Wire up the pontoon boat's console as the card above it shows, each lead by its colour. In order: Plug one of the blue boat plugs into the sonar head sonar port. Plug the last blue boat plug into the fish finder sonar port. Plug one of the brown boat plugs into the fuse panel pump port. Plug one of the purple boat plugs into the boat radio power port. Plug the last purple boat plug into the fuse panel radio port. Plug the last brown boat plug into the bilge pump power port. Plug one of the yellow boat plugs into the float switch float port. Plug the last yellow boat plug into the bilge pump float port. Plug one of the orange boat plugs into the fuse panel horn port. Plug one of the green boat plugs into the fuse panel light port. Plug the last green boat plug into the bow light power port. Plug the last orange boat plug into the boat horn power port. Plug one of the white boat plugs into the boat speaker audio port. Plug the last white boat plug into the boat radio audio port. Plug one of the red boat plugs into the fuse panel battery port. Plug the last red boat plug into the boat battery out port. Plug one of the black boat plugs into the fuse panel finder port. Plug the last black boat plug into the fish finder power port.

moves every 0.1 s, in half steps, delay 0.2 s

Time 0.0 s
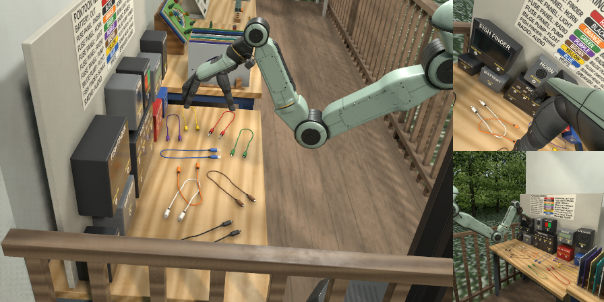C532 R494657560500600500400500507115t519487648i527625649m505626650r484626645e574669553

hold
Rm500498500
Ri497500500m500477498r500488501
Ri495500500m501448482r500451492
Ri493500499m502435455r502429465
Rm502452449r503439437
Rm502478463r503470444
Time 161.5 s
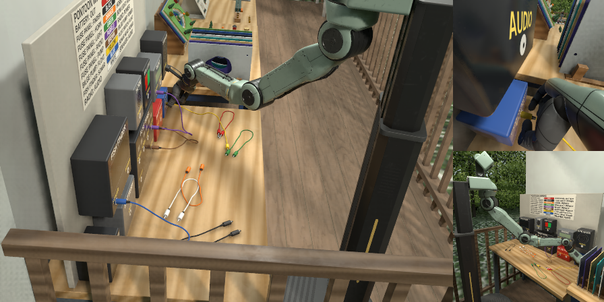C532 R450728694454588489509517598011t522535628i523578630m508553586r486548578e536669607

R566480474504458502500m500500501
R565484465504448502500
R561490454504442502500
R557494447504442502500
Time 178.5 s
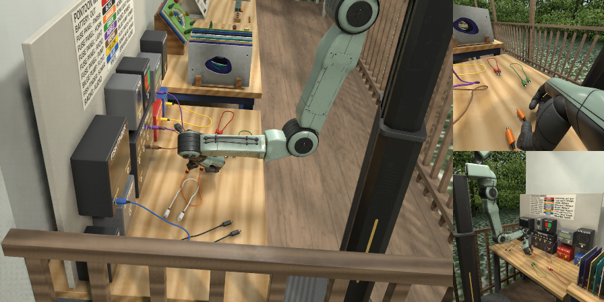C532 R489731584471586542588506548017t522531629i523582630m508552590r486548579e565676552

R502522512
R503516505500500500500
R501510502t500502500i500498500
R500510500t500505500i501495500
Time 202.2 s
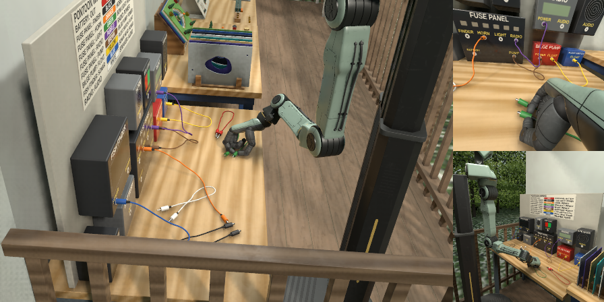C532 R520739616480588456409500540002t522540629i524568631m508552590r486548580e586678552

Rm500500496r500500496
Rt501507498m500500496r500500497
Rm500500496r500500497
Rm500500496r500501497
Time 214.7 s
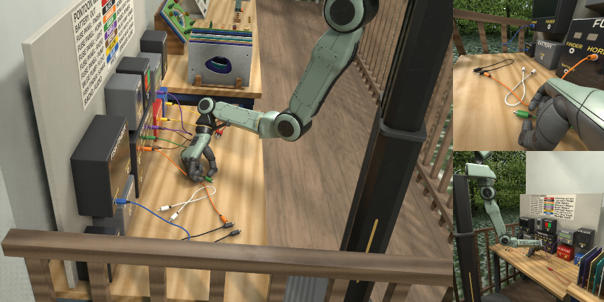C532 R494739574534588466428500430011t522535629i523578631m508553590r486548579e562674570

R509500492t500501500i500498500
R505502497t500504500i500495500
R502504499
R500504500i501495500
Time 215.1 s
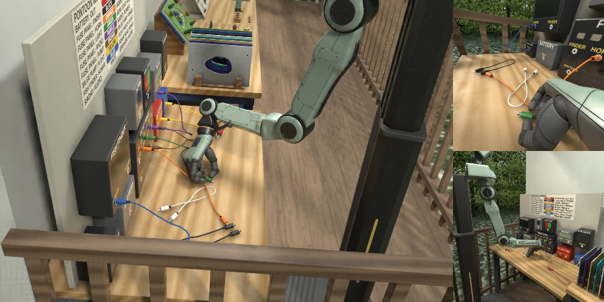C532 R495739572533588466428500430011t522535629i523578631m508553590r486548579e564675569

R500506500t500502500i501495500
Ri501495500
Rt499502500i500495500
Ri500495500
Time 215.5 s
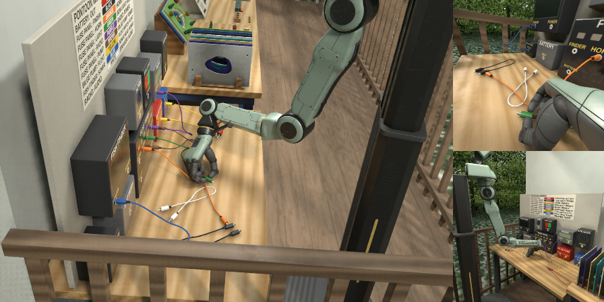C532 R495739572533588466428500430004t523539628i524573631m508552589r486548579e564675569

Rt499503501i500495500
Rt499500500i500499499
Rt500502499i501497498m500500499
Rt500505498i501494497m500500497r500501497
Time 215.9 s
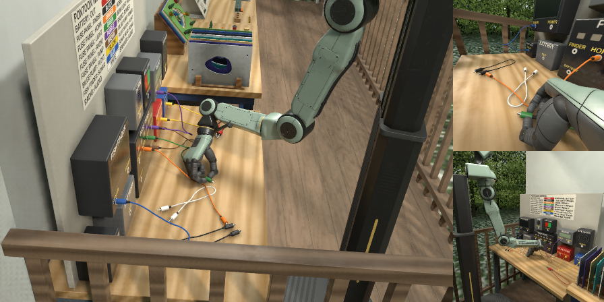C532 R495739572533588466428500430002t522540629i524570631m508552589r486548579e564675569

Rt500506498i501492497m500499496r500500496
R502504499t500506498m500500496
Rm500500496r500500497
Rm500500496r500500497
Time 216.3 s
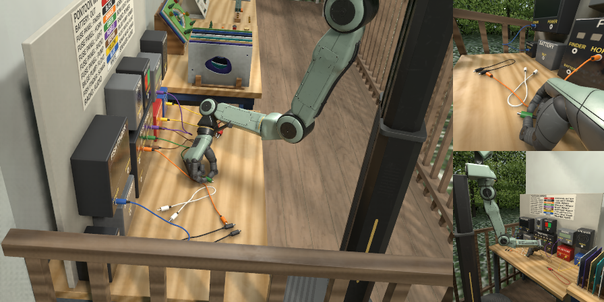C532 R495739572533588466428500430000t523541628i524569630m508552586r486549576e564675569

R502502499t500507497i501492496m500500496r500501497
R502490499t501508497i502491496m500500496r500501497
R502474499499504498500m500500496r500501497
R498458501501522497500t500506497i501494497m500500496r500501497
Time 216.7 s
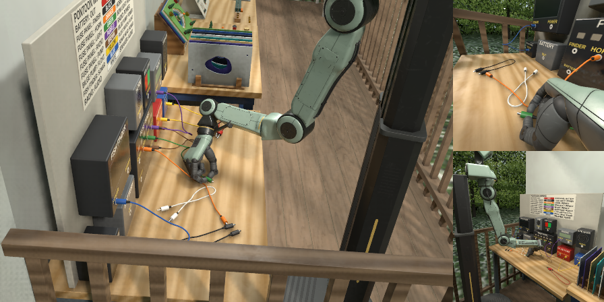C532 R495739572533588466428500430000t523541628i524568630m508552582r486549573e564675569

R494446506502542499500t500504498i500496498m500501497r500501497
R490438510501554497500t500505498i500495498
R486438515500558496500m500501499r500501498
R479440519501558497500t500507498i501493497m500501499r500501499
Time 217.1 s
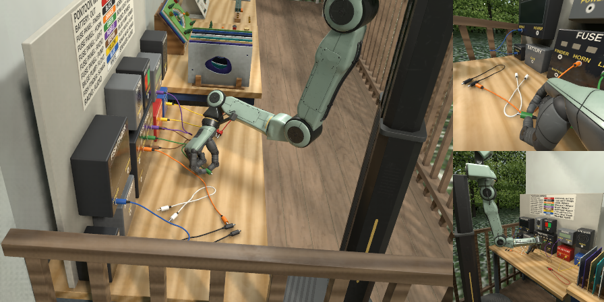C532 R494729573526588460415502448000t522541628i524568631m508553577r486550569e570677565

R475444521502560496500t501508497
R474446524500560496500t501509496i502492495
R471446526498558497500t501509496i502491495
R469446527500558496500
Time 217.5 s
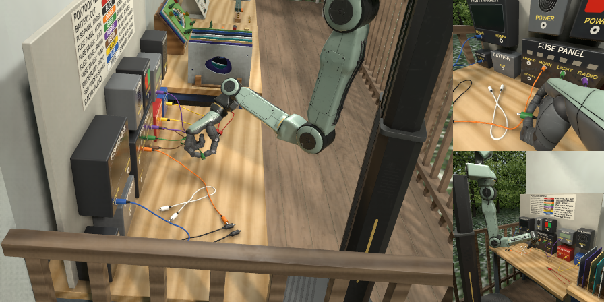C532 R489715577508588452400505492001t522541629i524568631m508554576r486551568e579678559

R470446524500558496500
R472448523498558497500
R473448522499560498500
R473446522499560498500
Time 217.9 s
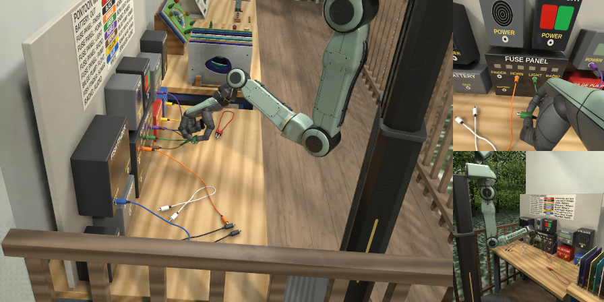C532 R481703583490587452407509536000t522541629i525568631m508554576r486551568e583678556

R472446523498558497500
R471448521496558498500
R471448521497558499500
R471448521496558498500
